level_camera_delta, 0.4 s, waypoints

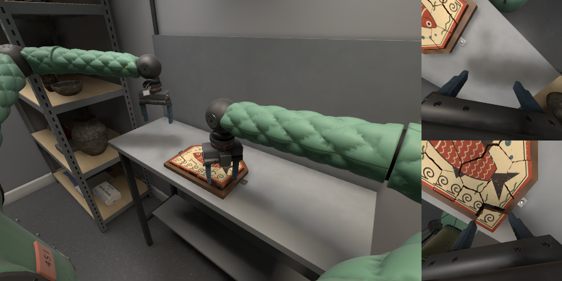R 26 417 477, 0 100 0, 98 0 17, 70. L -227 345 763, 0 100 0, -98 0 21, 100. Base. Camera 1286, -1 51 86, 100 2 0

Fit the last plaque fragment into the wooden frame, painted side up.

R500505500500500500490 L500500500500500500500 B500500500
